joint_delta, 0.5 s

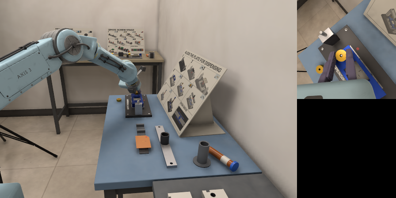R joints 29 66 -13 56 38 23 135, 740 -442 61, 61 -31 -73, -45 -89 0, 24. Torso joints 544. Camera -252 -386 436, 92 -10 -39, -10 -99 2

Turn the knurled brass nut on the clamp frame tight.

R403519330510518503701477
